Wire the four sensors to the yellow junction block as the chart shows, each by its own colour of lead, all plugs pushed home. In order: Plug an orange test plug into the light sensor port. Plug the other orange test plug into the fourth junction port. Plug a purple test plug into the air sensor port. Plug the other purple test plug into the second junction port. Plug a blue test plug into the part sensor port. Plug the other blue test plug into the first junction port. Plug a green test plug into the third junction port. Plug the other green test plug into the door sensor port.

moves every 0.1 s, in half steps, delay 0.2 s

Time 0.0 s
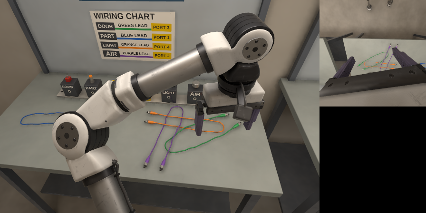C544 R536602332500600500401500487110e458587320

hold
B501501499
B503505497
B507511495
B511517492
B514521490
B517525487
B520530485
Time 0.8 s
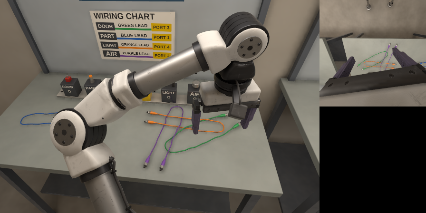C544 R533602334500600500401500489110e454587324

B522534483
B524536482
B526538481
B528540480
B528542479
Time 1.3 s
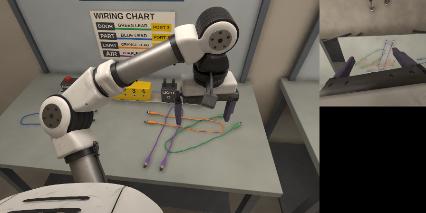C544 R523602342500600500400500495110e443587338

B528543479
B528542479
B528541479
B527540480
B525538481
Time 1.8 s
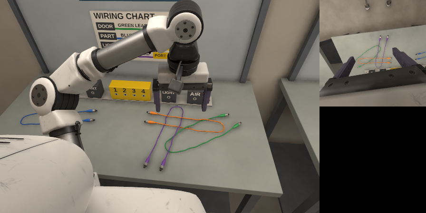C544 R510602353500600500400500503110e430587355

B523534482
B521531484
B519527486
B516523488
B512519491
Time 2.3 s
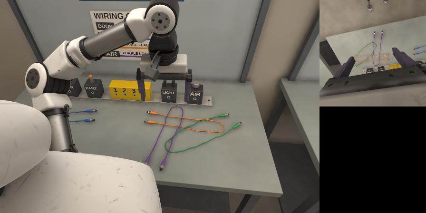C544 R500602363500600500400500510110e421587369

B508514494
B505508496
hold
hold
hold
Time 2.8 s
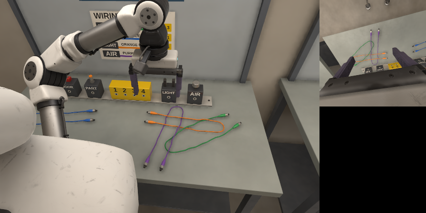C544 R496602367500600500401500512110e418587375

hold
hold
hold
R499504504500498500460
R497526528502490501460
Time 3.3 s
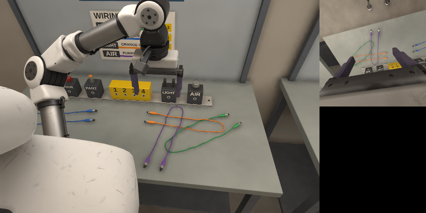C544 R497602367500600500401500512110e418587374

R494552555503480500460
R491574578506468499500
R489584592507458500460
R488586596507450500460
R488588596509444502460
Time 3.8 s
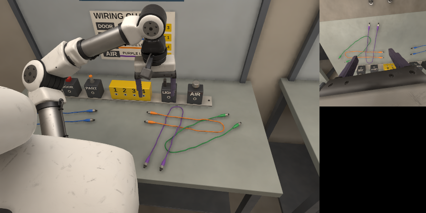C544 R495616383499600503401499489074e412593377

R487588595510440503471
R488588593510436503500
R488588593509436504500
R487590595509436504500
R485590594508438506500
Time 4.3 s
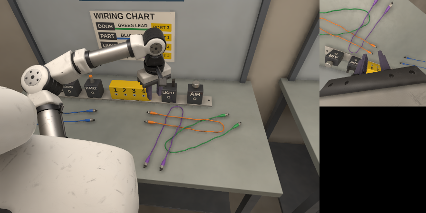C544 R491640408492599508421499438031e410599379

R486590592508442506500
R489594582505450506500
R491598568505456506500
R494592545505466504500
R498578523503476502500
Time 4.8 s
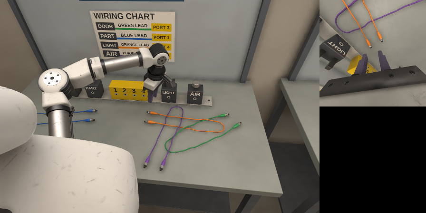C544 R487666430482598507461499408031e417608385

R498556509502488501500
R500536503
R500518500
hold
hold
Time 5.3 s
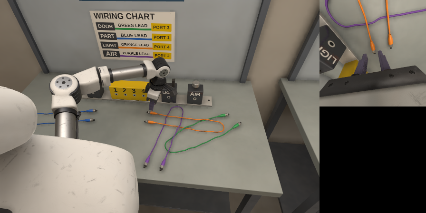C544 R486680433480598506472500404031e418614388

hold
R500526497
R500552497
R497558498
R497546498
R498526499
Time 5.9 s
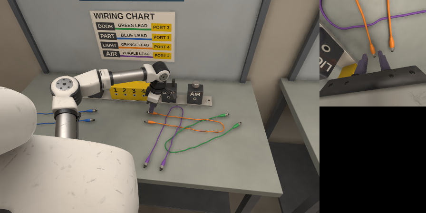C544 R486687433480598506472500404031e418618389

hold
hold
R500502500
R500498500500500500469
hold
hold
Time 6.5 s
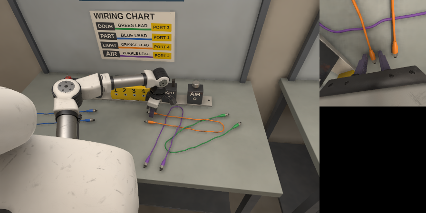C544 R486691433480598506472500404031e418619389

hold
hold
hold
hold
hold
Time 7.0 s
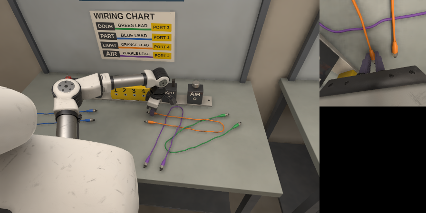C544 R486690433480598506472500404013e418619389

R500466500500508500500
R502434501500520500500
R506422502500548500500
R515428504500578500500
R528442503500592500500
R542460501500594500500
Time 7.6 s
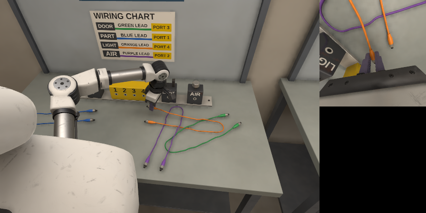C544 R487678433483598511448500415013e416612387

R555484504500596500500
R558506506500594500500
R549528514500584500500
R534542521500570500500
R517540520500544500500
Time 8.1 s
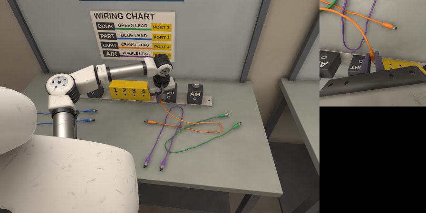C544 R499672434497598520401500485013e418615388

R506530515501518498500
R501516508
hold
hold
hold
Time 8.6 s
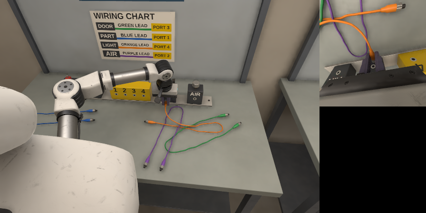C544 R503680438503598521401501512013e419620389

R502500501
R505500504
R508500506
R507500508
R507500508
R508500506
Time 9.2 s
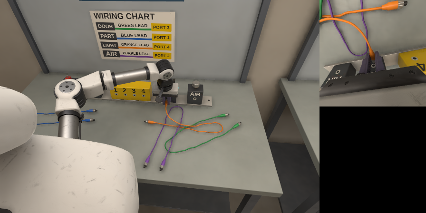C544 R504680440503598521401501512013e420620390

R508500506
R506500505
R505500506
R503500510
R502500511
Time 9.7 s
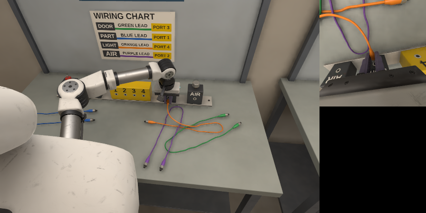C544 R506680441503598521401501512013e423621390

R502500511
R503500512
R504500515
R504500518
R503500520503502500500
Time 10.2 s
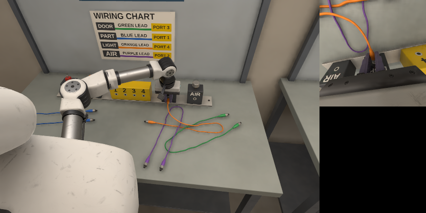C544 R506680444502598519401500512013e424621391

R504500518
hold
hold
R502500504
R501502498
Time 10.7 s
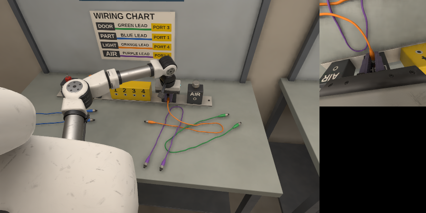C544 R506680445502598519401499513013e426621391

R501502496
hold
hold
R500500500500500500500
hold
hold
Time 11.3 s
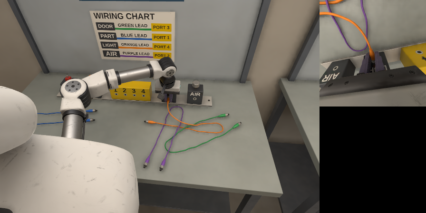C544 R506680445503598521401500512013e424621391

hold
R501500498500500500517
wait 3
R498498499
R494478485498494499500
R484452468498482499500
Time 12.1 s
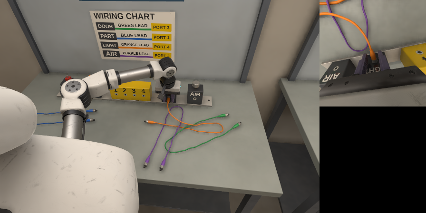C544 R506680444503598521401500512030e424621391

R472448457499454502500
R463464452499422502500
R459482454500406500500
R460492457500402500500
R460498457500402500500
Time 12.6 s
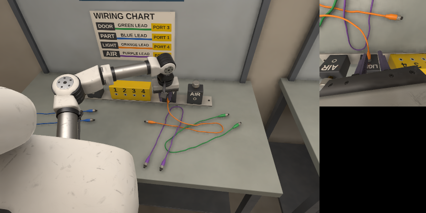C544 R500670435494598520405500470030e420611387

R458500456500402500500
R455502456497408500500
R456504455497416500500
R465508464500444500500
R476510475500474500500
